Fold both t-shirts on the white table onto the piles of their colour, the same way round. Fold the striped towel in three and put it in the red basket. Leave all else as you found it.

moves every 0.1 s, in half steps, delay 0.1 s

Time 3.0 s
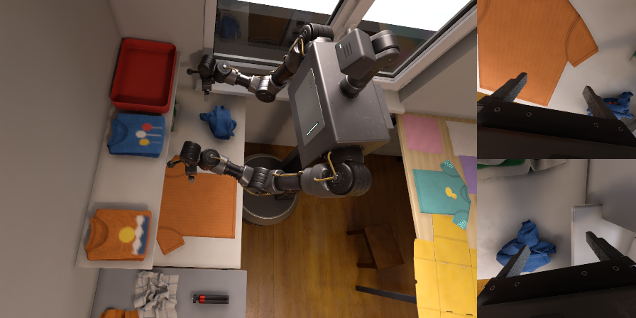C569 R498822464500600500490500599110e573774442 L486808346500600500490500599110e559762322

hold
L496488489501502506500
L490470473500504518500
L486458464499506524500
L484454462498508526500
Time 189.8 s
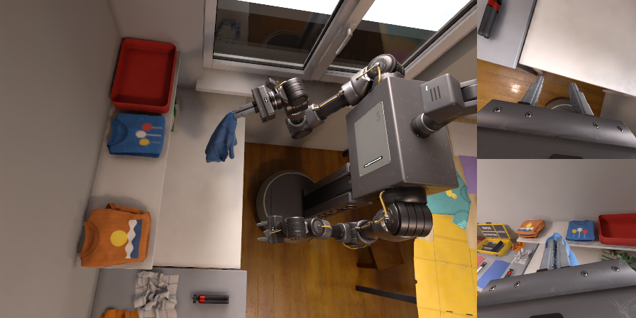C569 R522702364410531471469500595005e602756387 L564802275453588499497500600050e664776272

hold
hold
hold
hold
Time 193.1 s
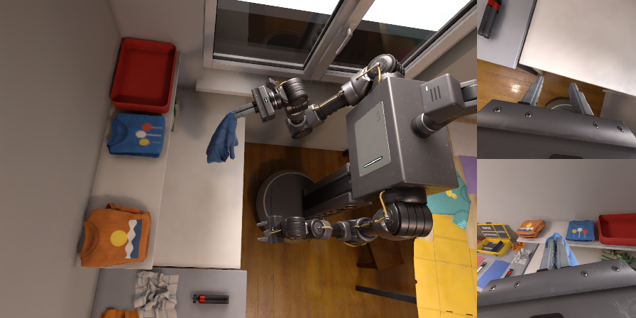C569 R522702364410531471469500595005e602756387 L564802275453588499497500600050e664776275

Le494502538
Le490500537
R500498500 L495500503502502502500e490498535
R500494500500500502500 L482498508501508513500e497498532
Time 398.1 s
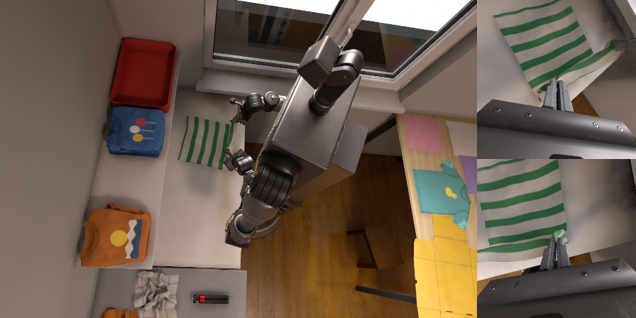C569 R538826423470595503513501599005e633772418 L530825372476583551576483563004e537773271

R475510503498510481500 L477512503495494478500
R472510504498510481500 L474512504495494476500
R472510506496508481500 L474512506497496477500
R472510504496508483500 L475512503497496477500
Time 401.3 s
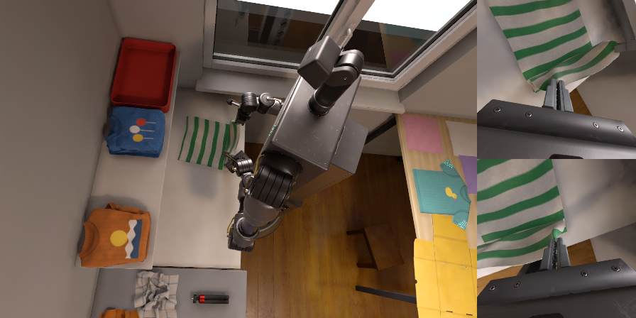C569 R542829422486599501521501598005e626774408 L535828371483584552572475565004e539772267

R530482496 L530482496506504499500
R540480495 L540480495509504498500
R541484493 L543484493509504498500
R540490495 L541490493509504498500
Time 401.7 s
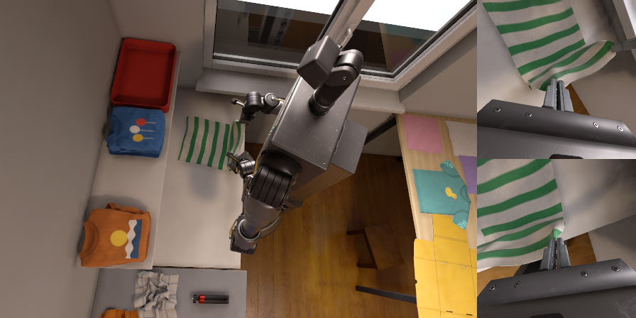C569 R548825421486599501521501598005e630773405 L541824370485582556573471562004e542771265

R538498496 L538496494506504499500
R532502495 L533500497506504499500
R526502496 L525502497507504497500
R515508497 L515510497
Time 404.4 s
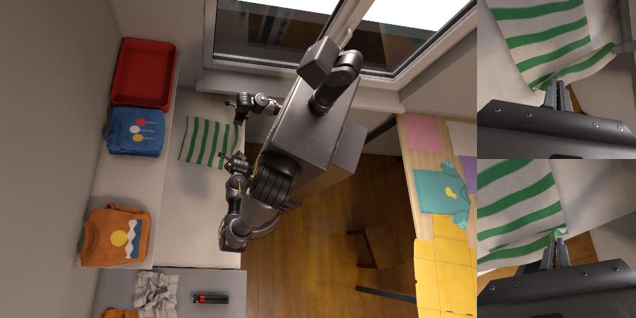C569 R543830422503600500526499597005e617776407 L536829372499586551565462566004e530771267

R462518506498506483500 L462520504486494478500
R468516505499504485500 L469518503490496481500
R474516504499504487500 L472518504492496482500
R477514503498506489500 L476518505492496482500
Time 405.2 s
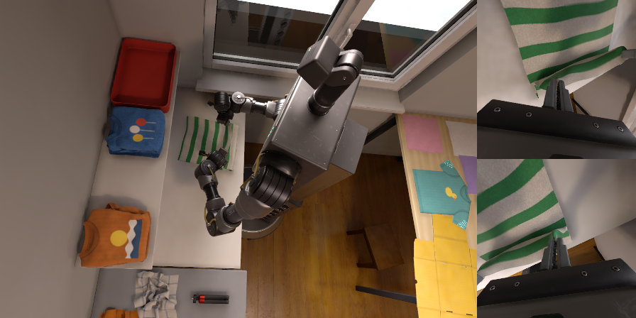C569 R530837424525597497533495594005e593777413 L523837373519590539549456575004e519772283

L502500500498500500500
hold
hold
hold
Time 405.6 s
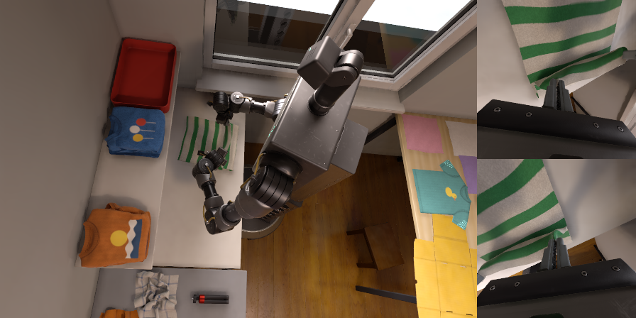C569 R530837424526597496534495594005e592777413 L523837373521590538548456576004e518772284

hold
R491510502499502496500 L492510500499498496500
R483520502500502492500 L481520502498498491500
R475526503500502490500 L474526504496498491500
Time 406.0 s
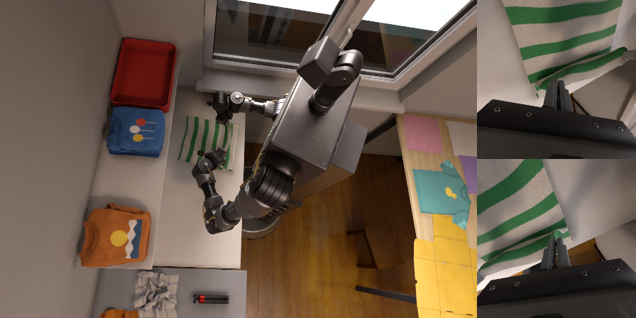C569 R530838424527596496534495594005e591776413 L522838373522590538547456576004e517772285

R474526504500502492500 L474526504496498491500
R477520503499502494500 L479522503496498491500
R481514502499502494500 L481516502
R481510502499502494500 L484512500497500495500
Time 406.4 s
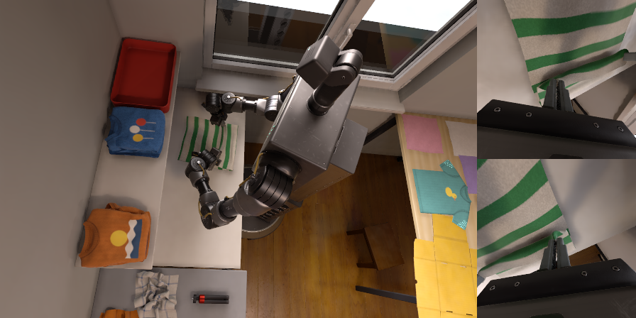C569 R525844425533594495535492593005e582775416 L517843374528589536543455578004e513771290

R483508502499502494500 L484510500497498495500
R487506501499500494500 L485508501497498495500
R491504502499500496500 L489506502497498495500
R496502501
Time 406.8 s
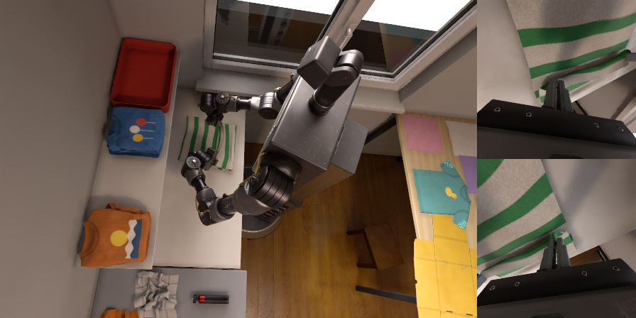C569 R521846425538592494536491593005e574773418 L514846374531589534541455579004e511770293

L500500500
hold
R500500500
hold
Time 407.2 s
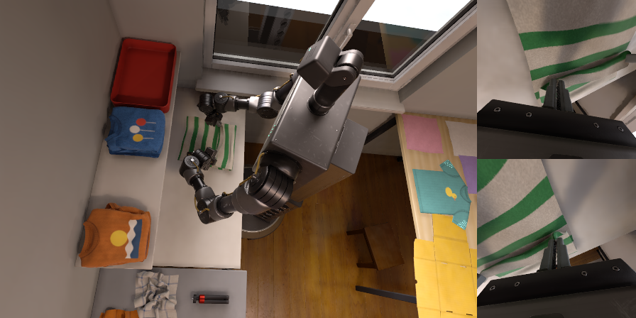C569 R521846425538592494536491593005e573772418 L513846375531589534540455580004e510770294

R500500502 L499500496
R502498502 L498498491
R503498503 L496496489
R503498503 L496496489
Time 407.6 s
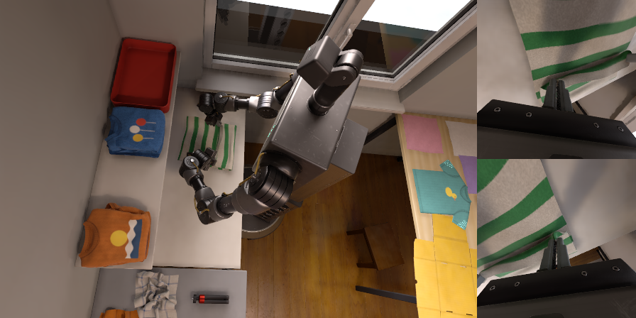C569 R521846426538592494536491593005e573772418 L513846374531589534540455580004e510770293

R503498503500500498500 L498498491
hold
hold
R500500502502500500531 L498500498500502500532
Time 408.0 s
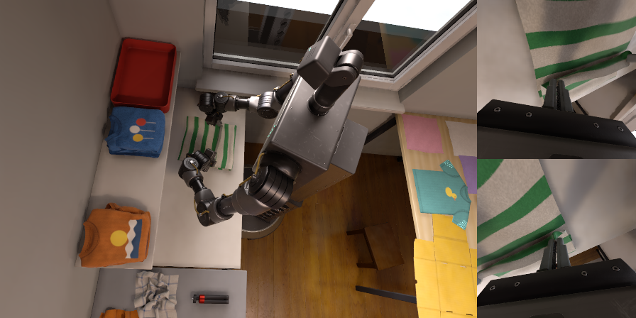C569 R521845426539592494536491593005e573773418 L512845372531589534540455580004e510770292

hold
R500500502500500500500 L498500498498500500500
hold
hold
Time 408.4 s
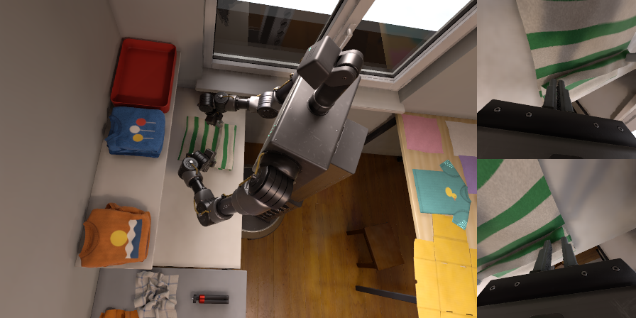C569 R521845426539592494536491593027e573773419 L512845372532589534541455580004e510769292

hold
hold
hold
hold
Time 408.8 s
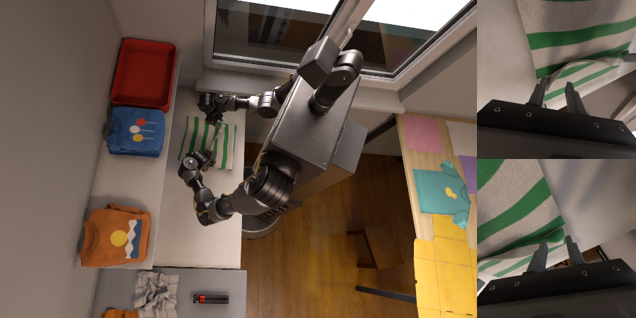C569 R521846426539592494536491593036e573772419 L512845372532589533540455580036e509769292

hold
R498498500 L498500500
hold
R496498501 L496498501500500502500
R489494502501496506500 L489494502498500508500
R481490502499492514500 L482490500496500516500
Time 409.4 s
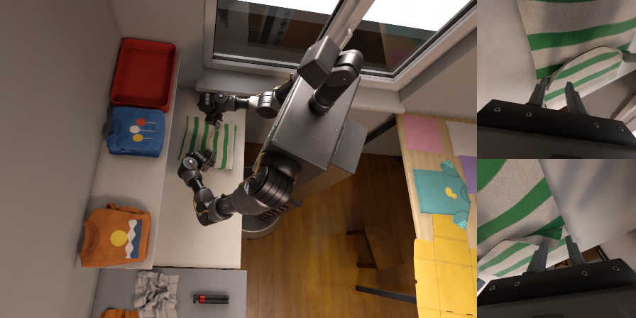C569 R521845426539592494536491593036e573772419 L512845372531589533541456580036e509769292

R477484503498492516500 L475484501496500520500
R472478504500492516500 L473480500494500519500
R470478504500492516500 L471480502494500519500
R475482503499492514500 L475482501496500518500
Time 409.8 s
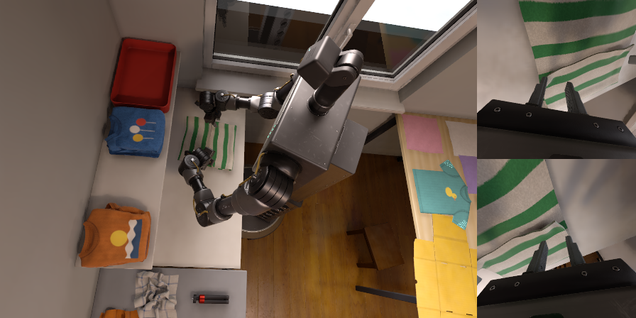C569 R516842427529596496531495595036e575773418 L507842372520593530546464581036e508769291

R485490501500494508500 L485488501497500512500
hold
hold
hold
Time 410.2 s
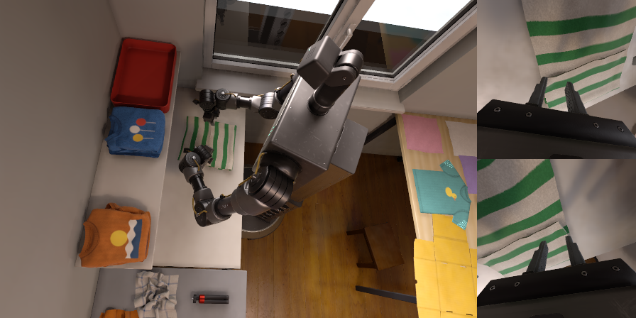C569 R512839427523597497527496596036e575773418 L503839372512595528549470582036e508768291

R485500505500492510500 L485500503500500508500
R467498509500484520500 L472500504498498518500
R457498511501482525500 L464498504499498524500
R452498512500482527500 L460498505499498524500
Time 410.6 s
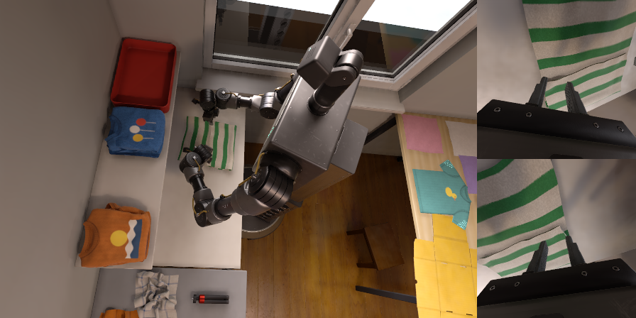C569 R509839428516599498522498598036e576773419 L500840373506596528550473582036e507768291

R450498511500482527500 L457498507499498524500
R450498511501482525500 L455498508499498522500
R450504511501482523500 L455504508500496520500
R448508511501484523500 L451508507500496520500
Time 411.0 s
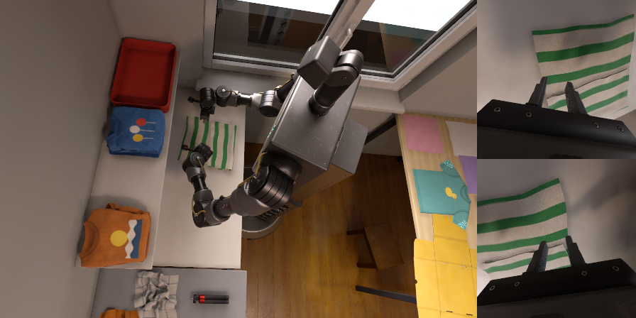C569 R499839430497600500509501600036e576773421 L491839374489596527553483583036e506767289

R449516509499484522500e484492527 L451514509498496518500e472486508
R449522509499484522500 L449520509498494518500
R450524511499484522500 L450524511500494518500
R451524507497484522500 L453524510500496518500
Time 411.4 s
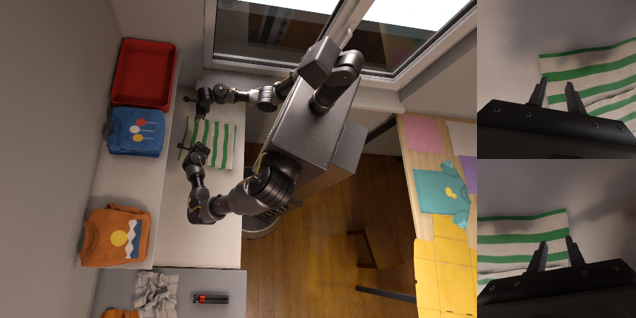C569 R487842432481598498496501600036e572771427 L481842376474594525551492585036e500765292

R458522505497484522500 L457520509498496518500
R466516505500486520500 L464516506498496516500
R481510504501490513500 L479510503499496512500
hold
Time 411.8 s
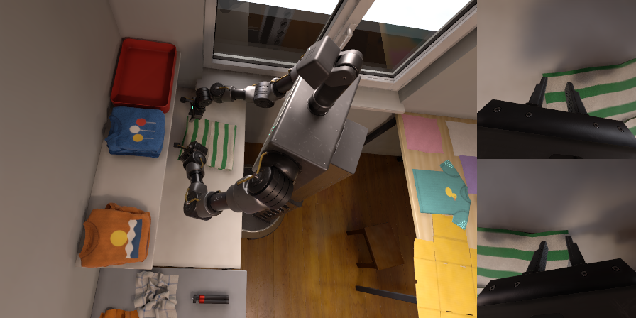C569 R478847434467594494484501599036e568769431 L471847378462590523549499587036e497763297

hold
hold
hold
hold
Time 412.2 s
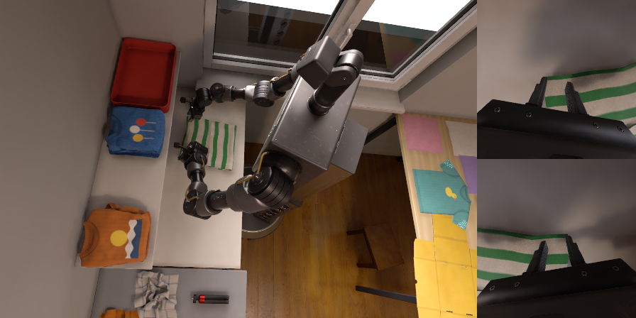C569 R477847434465593494483500598036e568769431 L471847378460589522548500587036e497763297

R498508502 L496506501
R493516503 L493514503
R490520500 L490518506
R490520500 L490520506
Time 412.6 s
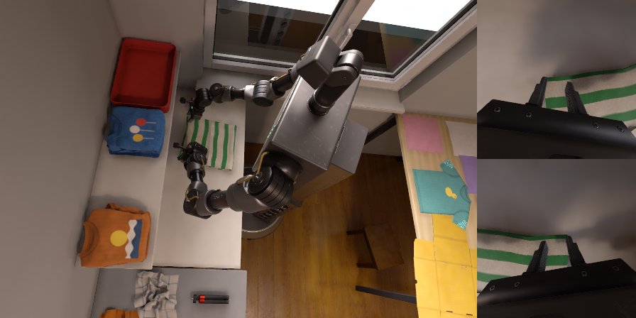C569 R477849434465593494483500598036e566768431 L470849378460589522548500588036e497763298

R491516502 L493518505
R495514503 L495514503
R500508502 L496508501
hold
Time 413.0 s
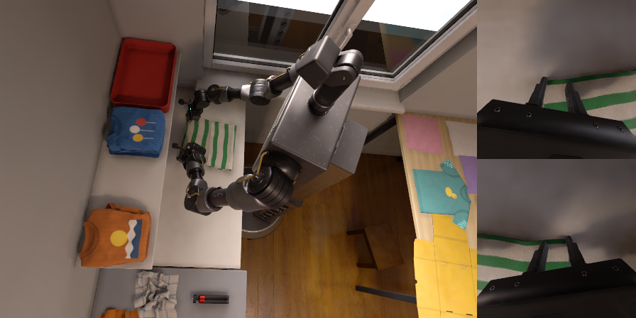C569 R475853435465594494483500598036e562767431 L468853380460589522548500587036e498764301

hold
hold
R501502496500500500490 L501504504500500500490
R500502492500500500490 L505504507500500500490
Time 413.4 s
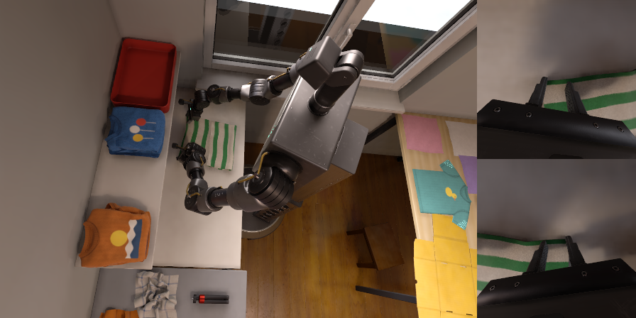C569 R475853435465593494483500598036e562766432 L468853380460589523549500587036e498764302

R500504492500500500490 L505504507500500500490
R501502496500500500497 L500504502498500500497
R500502498
L500504500
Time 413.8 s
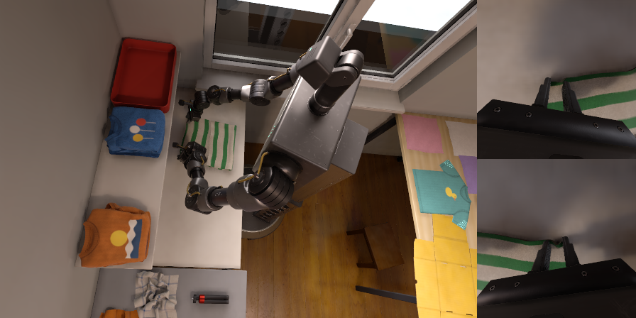C569 R475853433465593494483500598024e563767431 L468853381460589523549500587023e498764303

hold
hold
R501502496500500500490 L502504502500500500490
R502502492500500500490 L505504507
R499502494500500500497 L503504505500500500497
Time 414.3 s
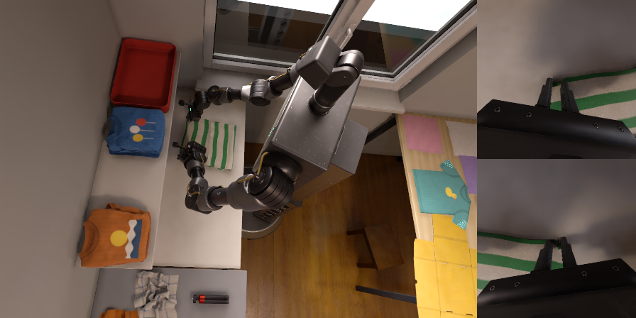C569 R475853433465593494482500598014e563767431 L469853381460589523549500587014e498764303

hold
R500502498
hold
hold
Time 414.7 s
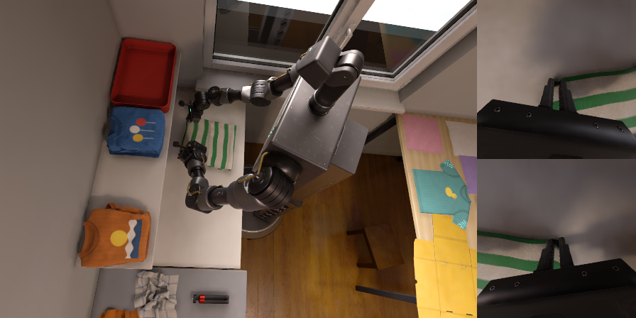C569 R475853432465593494483500598011e563767430 L469853382460589523549500587011e499764303

hold
R501502494500500500494 L503504505500500498494
R500502490500500500494 L506504508500500498494
L505504507500500500494
R501502496
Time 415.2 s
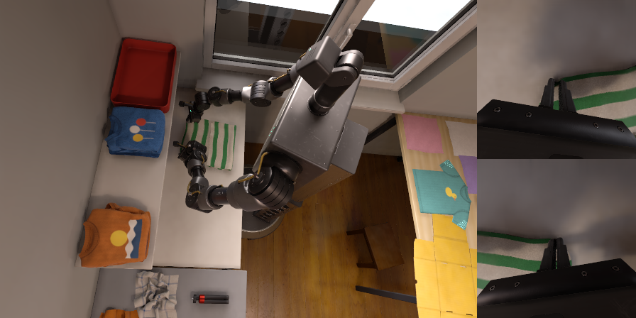C569 R475853431464593494483500598004e564767430 L469853383460589523549500587005e499764304

hold
hold
L502504500500500498490
hold
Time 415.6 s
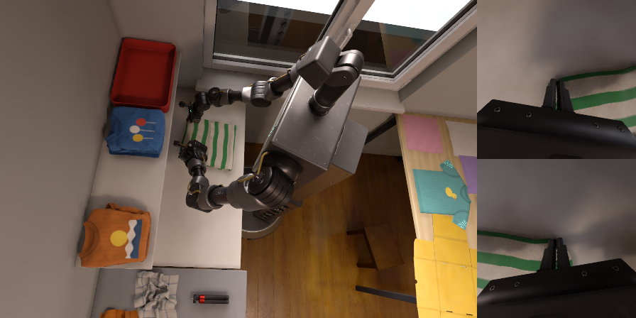C569 R475853431464593494483500598004e564768430 L469853383460589523549500587005e499764304

hold
hold
hold
L502504502e531518497
Le557530494
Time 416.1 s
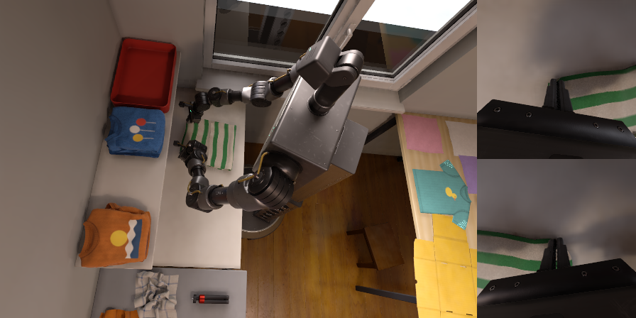C569 R475853431464593494483500598004e564768430 L469853383460589523549500587003e499764304

Le566532498
Le565528502
Le566526509
Le566522515
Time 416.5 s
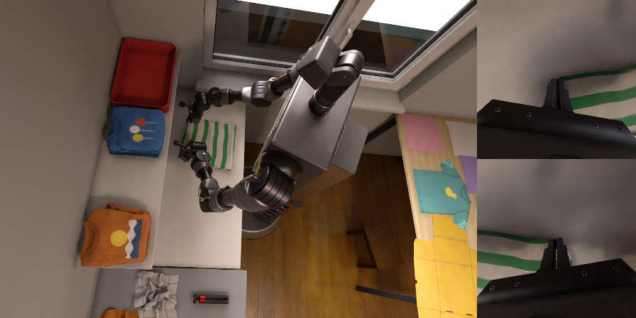C569 R475853431464593494483500598004e564768430 L470853383460589523549499587003e511770304

Le567518521
Le565514529
Le564510533
Le563506539
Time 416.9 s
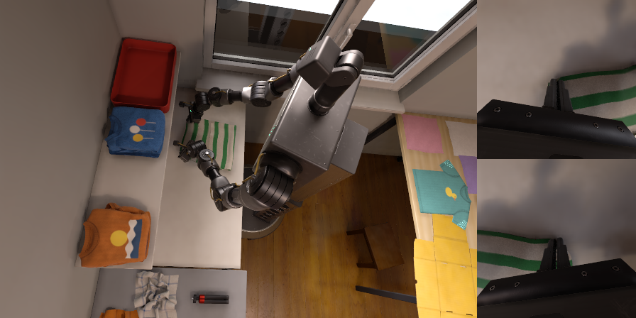C569 R475853431464593494483500598004e564768430 L470853383460589523549499587003e525774308

R504494499 L505496497e555506529
R513478499497500503500 L516480493499500504500e543506501
R523460499499500506500 L525464491501500504500
R531450499501502506500 L531452491503498505500
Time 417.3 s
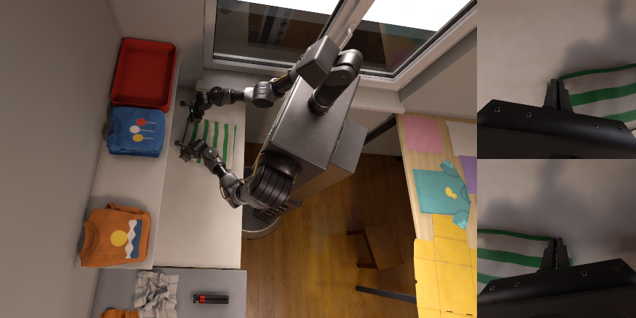C569 R477850431463593493483501598004e567769430 L472850383459588523549500587003e536776312

R535448498498500508500 L533448491503500507500
R538448496497500512500 L539450492505502507500
R542450497497502512500 L543450493504502509500
R546448496497502512500 L546448494504502509500
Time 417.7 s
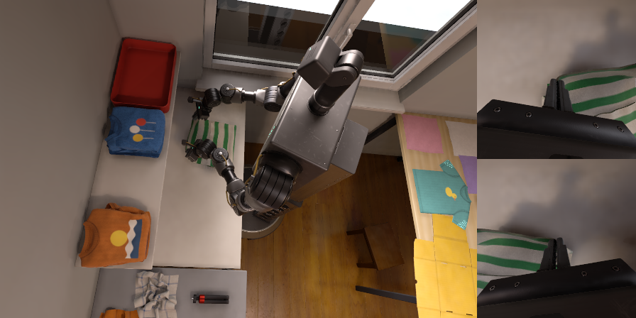C569 R485839430457590493483500599004e581774428 L479839381455586526549499587003e543777304

R546452494497502512500 L549454493504504509500
R549464493499502514500 L551464493506504510500
R551478493499502514500 L551478493506502512500
R553488493496502516500 L553490493508504512500
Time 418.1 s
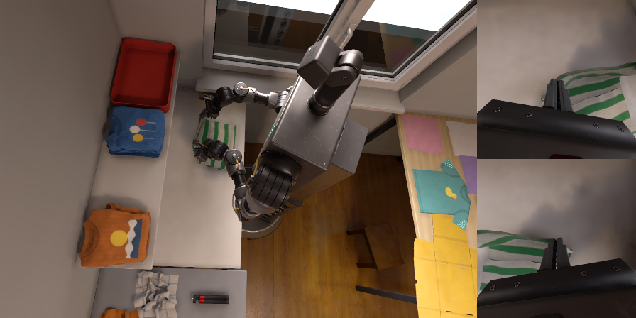C569 R496830428449585492485500599004e597776425 L490830379450581530552499586003e548777297

R553494493496502518500 L553494493507504514500
R555498494498502520500 L555496494509504514500
R553498493498504520500 L555498494509504514500
R553496493498504520500 L553498493510506512500
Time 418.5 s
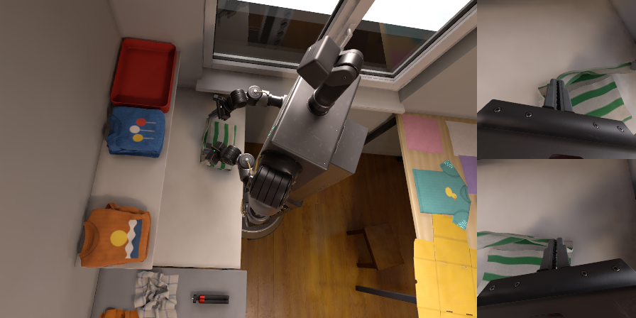C569 R507828427438578491486500599004e614776423 L502828378444574536554500584003e556777291

R546498494498504518500 L546500494508506512500
R542508495498504516500 L542506495508504512500e519494478
R538518496499504514500 L540518495508504512500
R540530497499504514500 L540528495508504510500
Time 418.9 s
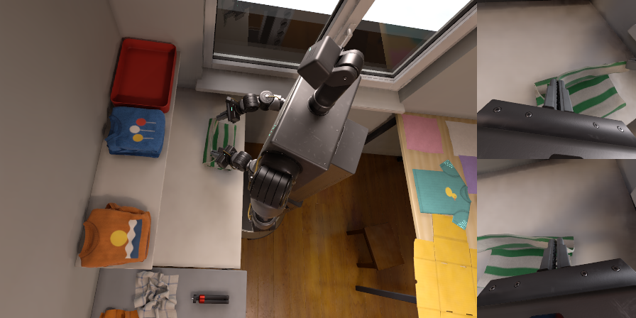C569 R517829426428569492489500599004e629773419 L512829377438566543557500582003e562775286

R536534496499502514500 L538534494508504510500
R534538495499504514500 L534538495508504510500
R530536496499504514500 L530536496508504510500
R525530497499504514500 L525528497506504510500
